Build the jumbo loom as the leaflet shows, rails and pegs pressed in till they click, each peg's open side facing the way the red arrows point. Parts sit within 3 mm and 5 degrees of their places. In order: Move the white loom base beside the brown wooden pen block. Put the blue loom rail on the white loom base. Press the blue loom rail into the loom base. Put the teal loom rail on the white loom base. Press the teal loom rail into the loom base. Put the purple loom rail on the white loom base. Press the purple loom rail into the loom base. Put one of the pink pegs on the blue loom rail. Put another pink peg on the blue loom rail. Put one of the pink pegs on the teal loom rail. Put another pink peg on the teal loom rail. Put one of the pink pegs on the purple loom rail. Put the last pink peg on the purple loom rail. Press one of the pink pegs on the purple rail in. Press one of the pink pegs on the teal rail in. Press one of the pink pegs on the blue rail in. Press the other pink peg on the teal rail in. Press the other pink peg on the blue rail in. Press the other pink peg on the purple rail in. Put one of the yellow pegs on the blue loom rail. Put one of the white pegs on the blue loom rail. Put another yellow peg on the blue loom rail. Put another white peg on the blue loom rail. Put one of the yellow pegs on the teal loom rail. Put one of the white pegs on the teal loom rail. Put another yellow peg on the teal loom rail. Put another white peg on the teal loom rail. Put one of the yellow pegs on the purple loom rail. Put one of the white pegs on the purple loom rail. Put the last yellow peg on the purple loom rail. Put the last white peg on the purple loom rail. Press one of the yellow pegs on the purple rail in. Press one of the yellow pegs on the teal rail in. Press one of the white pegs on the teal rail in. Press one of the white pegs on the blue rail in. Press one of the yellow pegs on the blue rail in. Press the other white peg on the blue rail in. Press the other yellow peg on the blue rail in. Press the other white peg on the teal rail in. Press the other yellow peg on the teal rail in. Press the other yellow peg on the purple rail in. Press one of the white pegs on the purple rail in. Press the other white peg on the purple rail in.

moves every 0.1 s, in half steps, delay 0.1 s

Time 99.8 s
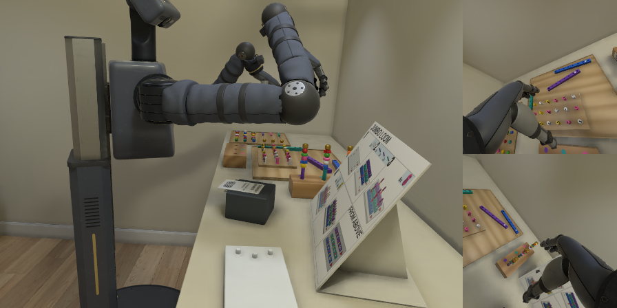C516 R550524508500600500594500533096t515488623i521606624m504606625r487607622l472604602e535524436 L537545595500600500406500467096t515512623i521394624m504394625r487393622l472396602e474549632

hold
B497500499
B488500496
B475500491
B463500486
B453501482
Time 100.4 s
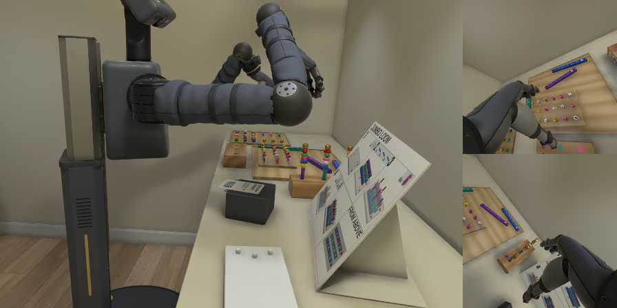C516 R544525505499600500595501532096t515488623i521606624m504606625r487607622l472604602e529524433 L533545591499600500405499468096t515512623i521394624m504394625r487393622l472396602e471549630

B445501479
B440501479
B436501478
R497498500 B434502476
L499498498 B436502476
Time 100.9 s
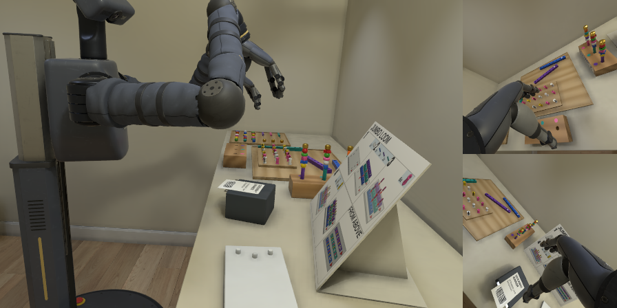C516 R516524487500600500597500525096t515488623i521606624m504606625r487607622l472604602e495524417 L511545575500600500403500475096t515512623i521394624m504394625r487393622l472396602e451549617

B440501479
B446501483
R505502506 L502504506 B455501484
B465501487
B477500493
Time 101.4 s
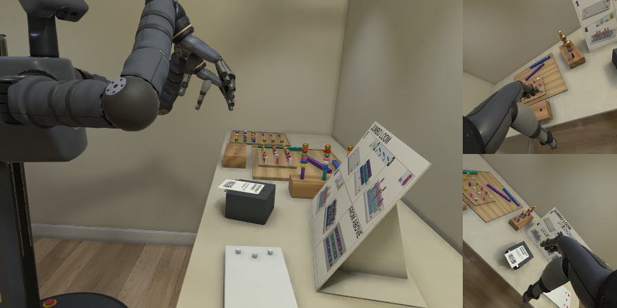C516 R482524470500600500599500517096t515488623i521606624m504606625r487607622l472604602e457524402 L484544558500600500401500483096t515512623i521394624m504394625r487393622l472396602e430549605

B489500498
hold
hold
hold
hold
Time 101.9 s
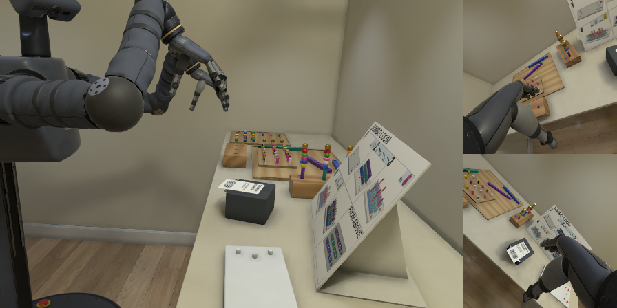C516 R479524469500600500599500516096t515488623i521606624m504606625r487607622l472604602e450524400 L481545556500600500401500484096t515512623i521394624m504394625r487393622l472396602e425549604

hold
hold
hold
Ri500501500
Rt500495498i500507497m500503498r500501499
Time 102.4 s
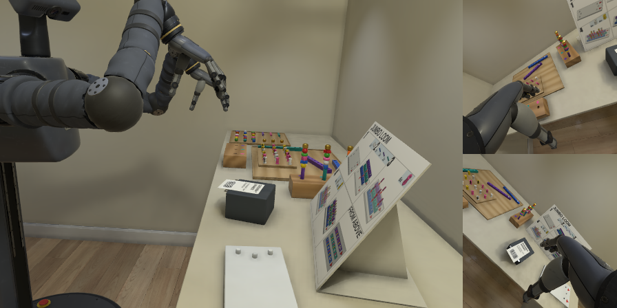C516 R478524468500600500599500516096t515488623i521606624m504606625r487607622l472604602e450524400 L481545556500600500401500484096t515512623i521394624m504394625r487393622l472396602e425549604

Rt499487494i500515492m500511494r500507496l500503498
Rt498481488i500520487m500517489r500512493l499509493
Rt499482487i500518486m500516488r500519487l498517486
Rt501488489i500512489m500511490r500513490l498518484
Ri500506494m500508494r500508493
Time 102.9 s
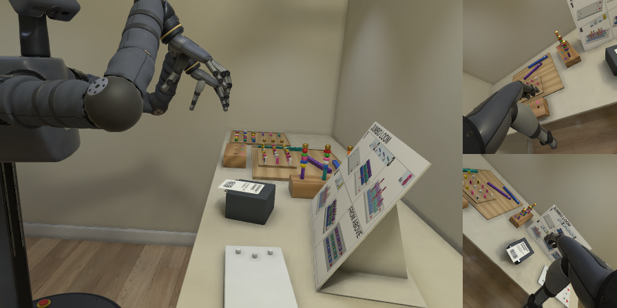C516 R478524468500600500599500516096t514467610i521626611m504624613r487623611l471616593e450524400 L481545556500600500401500484096t515512623i521394624m504394625r487393622l472396602e425549604

Rr500506495l499506493
Ri500500499m500503498
R502504493t500503503i500497502m500499501r500498502l501497503 L495502506
R511518474t500506504i500494503m500497501e474496462 L484504522500498500500e479492529
R521534451500502500500t500501501i500498502m500498502r500498501l500499501e454500437 L472508542500496500500e457484556
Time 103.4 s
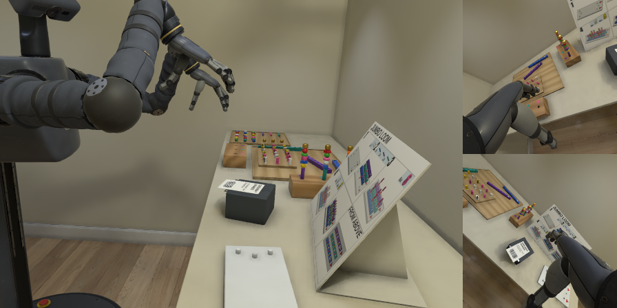C516 R479525467500600500599500516096t515465608i521628608m504629609r487628607l470623586e450524400 L480545557500600500401500484096t515512623i521394624m504394625r487393622l472396602e425550604

R531546429500504500500t500504502i500498501m500498500r500499501l500500501e445520428 L454510565500494500500e428472583
R538554418t500515509i500492504m500495502e441536432 L442512582500492500500e403462594
R543558414500504500500t500501501i500501500m500500501 L436512591500492500500e382454595
R543558414t500507504i500496503m500498502 L435512590500492500500e374454582
R542560410500504500500t500492495i500503499m500501501 L436512584498492501500
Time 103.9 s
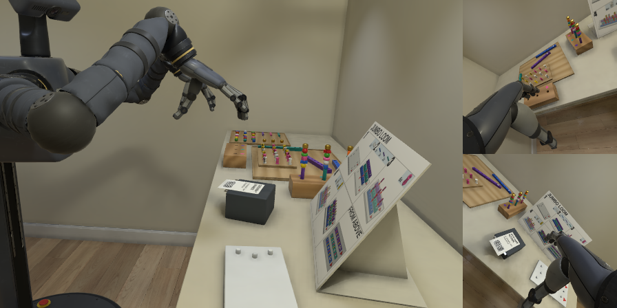C516 R489538448499600500599501513096t515474614i521624611m504626611r487626609l470622587e436530383 L466548577500600501402500478096t515512623i521394624m504394625r487393622l472396602e403542625

R542562407500504500500t500494497 L436512581498494501500
R545562410500504497500 L440514583500494500500
R547560416500504497500 L444516588500492500500
R550558417499504498500 L444518591500492500500
R551560416500504500500 L445518583501492502500
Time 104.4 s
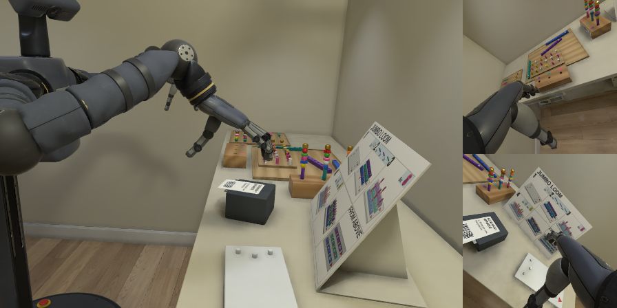C516 R501555424500600500600500510096t515468611i521625611m504626612r487626609l470622588e421535372 L450552599500600500404500471096t515512623i521394624m504394625r487393622l472396602e369534636

R547562414500504500500 L456514564
R544562413499504498500 L472508542500496500500
R543558414499504498500 L487504520
R542558417500504500500
R537566424500504500500
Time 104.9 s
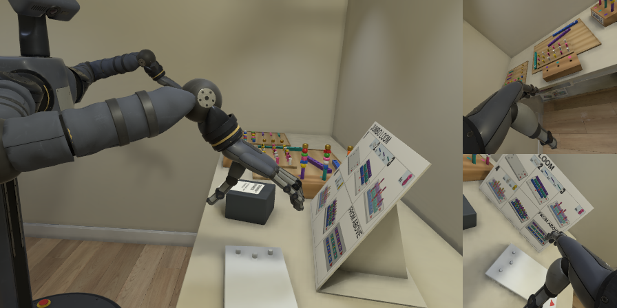C516 R514571401499600500600501507096t515468611i521625611m504626612r487626609l470622588e417538370 L441555611500600500405500468096t515512623i521394624m504394625r487393622l472396602e345523635

R530576437499504498500e501510502
R518584464500504497500
R507582487500504497500
R500574500
R500554503
